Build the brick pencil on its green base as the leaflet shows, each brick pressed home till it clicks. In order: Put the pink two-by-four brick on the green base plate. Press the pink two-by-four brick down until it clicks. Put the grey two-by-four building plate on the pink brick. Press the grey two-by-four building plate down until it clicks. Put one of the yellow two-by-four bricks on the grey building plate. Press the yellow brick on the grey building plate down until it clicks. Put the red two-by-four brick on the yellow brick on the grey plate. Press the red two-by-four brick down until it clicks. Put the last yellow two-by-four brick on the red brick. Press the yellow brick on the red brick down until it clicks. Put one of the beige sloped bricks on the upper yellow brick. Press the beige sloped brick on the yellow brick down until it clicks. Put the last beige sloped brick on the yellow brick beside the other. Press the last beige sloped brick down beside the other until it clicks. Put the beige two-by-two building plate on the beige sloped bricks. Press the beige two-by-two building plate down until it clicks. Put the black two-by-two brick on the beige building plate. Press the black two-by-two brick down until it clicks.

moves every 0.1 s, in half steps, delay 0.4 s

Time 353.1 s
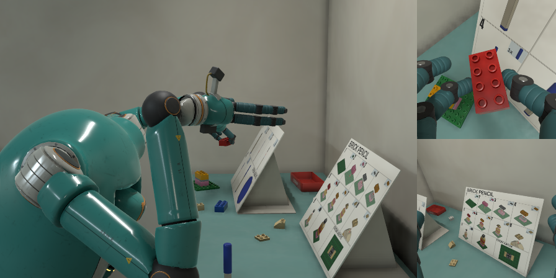C510 R522532537575507565564511424126t500425646i512574647m488574647e483600478 L511585754532564570580521444037t500523647i512456647m488482647e420566713

L459532547500460500500
L461534546502460499500
L465540541502462499500
L469548536500462500500e525490505
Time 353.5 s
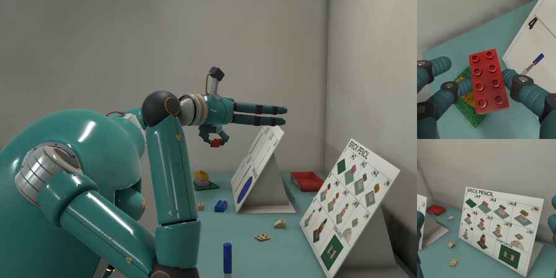C510 R522532537575507565564511424126t500425646i512574647m488574647e483600478 L503589764514564576591522465037t500523647i512456647m488482647e422566714

L472556531501462502500e533478507
L480560523501466502500
L490560514500474500500
L496552505500482500500e531506503
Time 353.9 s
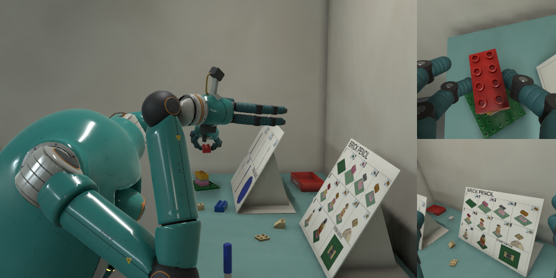C510 R522532537575507565564511424126t500425646i512574647m488574647e483600478 L494597773491564577598521494037t500523647i512456647m488482647e427566714

L498530501e518496502
hold
hold
L500498500499500498500
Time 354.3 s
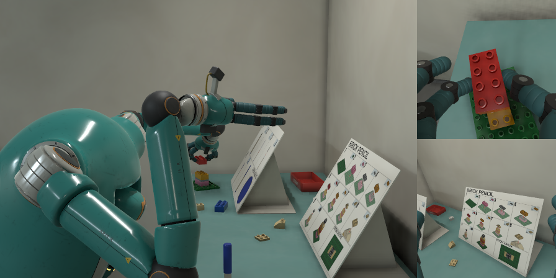C510 R522532537575507565564511424126t500425646i512574647m488574647e482600479 L490610778473563573596522517037t500523647i512456647m488482647e435566715

L501500497
L505502487497500499500
L510506479494498499500
L509508482
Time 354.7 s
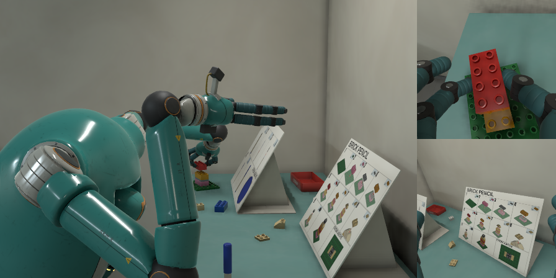C510 R522532537575507565564511424126t500425646i512574647m488574647e483600479 L490613778472563572596522519037t500523647i512456647m488482647e435565715

L507508488
L501508494
L499508498
L500508500
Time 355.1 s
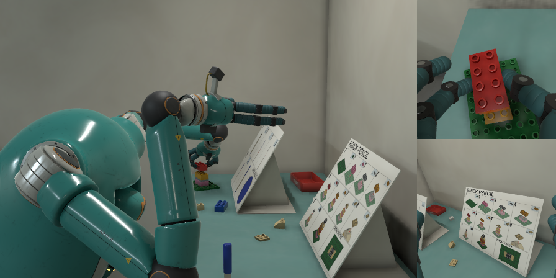C510 R522532537575507565564511424126t500425646i512574647m488574647e483600479 L492614774472565570596521519037t500523647i512456647m488482647e436566715

L500508500
hold
hold
hold
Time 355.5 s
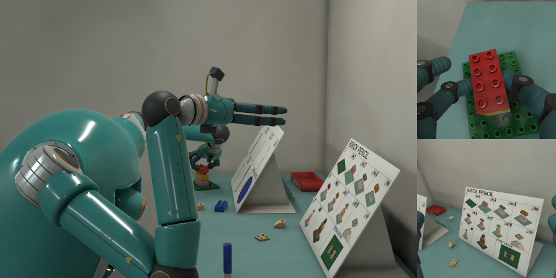C510 R522532537575507565564511424126t500425646i512574647m488574647e483600479 L492615774472565570596521519037t500523647i512456647m488482647e436566715

L500498500497500499500
L500496500496500498500
L499496503
L499498503499500498500
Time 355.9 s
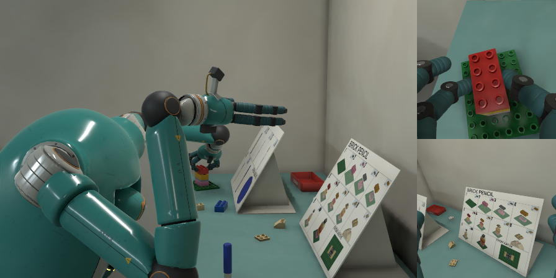C510 R522532537575507565564511424126t500425646i512574647m488574647e483600479 L492616774472565570596521519037t500523647i512456647m488482647e437566715

L500502500
L500504500
L500504500
L500506500
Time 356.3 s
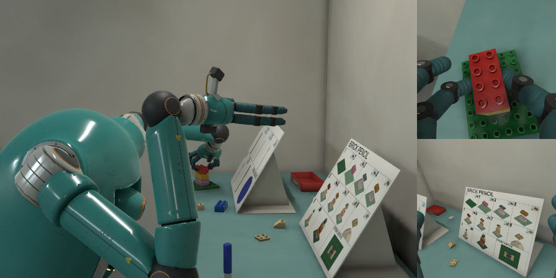C510 R522532537575507565564511424126t500425646i512574647m488574647e483600479 L492615774472567569596520519037t500523647i512456647m488482647e436566715

hold
hold
Lt500507500i500509500m500494500
Lt500515499i500512500m500489500
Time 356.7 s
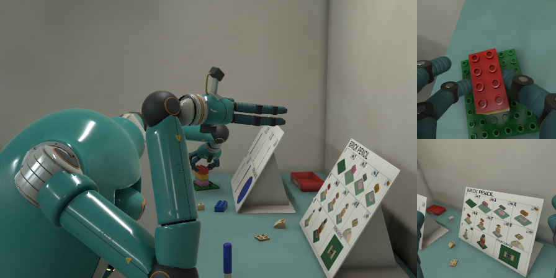C510 R522532537575507565564511424126t500425646i512574647m488574647e483600479 L492616774473567569596520519037t500523647i512456647m488481647e436567715

Li500511500m500490499
Lt500512499m500489500
Lt500501500m500494500
Lt500496500m500498501
Lt500494500
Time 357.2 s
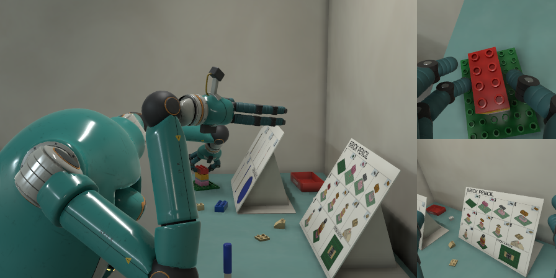C510 R522532537575507565564511424126t500425646i512574647m488574647e483600479 L492616774472567569596520519048t500535646i512466647m488473646e436567715

Lm500501500
hold
hold
L500478500501496497500t500512500i500487500m500487500
